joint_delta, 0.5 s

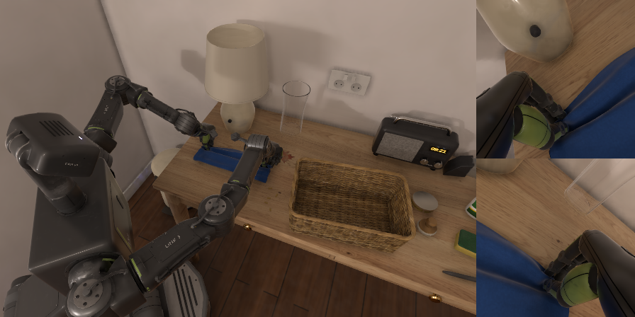R joints 89 -16 -90 32 -98 53 -168, 622 170 18, 0 0 -100, 78 62 0, 1, tips 16 33 124, 22 49 125, 3 48 125, -12 47 122, -28 49 109. L joints 112 68 -118 124 56 -85 101, 443 347 18, 0 -1 -100, -73 -68 0, 1, tips 15 -31 124, 21 -48 125, 4 -47 125, -13 -47 122, -27 -49 110. Torso joints 225. Camera 263 -506 863, 23 64 -73, 93 -36 -3

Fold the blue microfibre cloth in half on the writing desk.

R519517501535502520518499t504541479i496476487m503487493r500500500l500500500 L517505516512526478490499t506457478i497523488m501512494r500500500l500500500
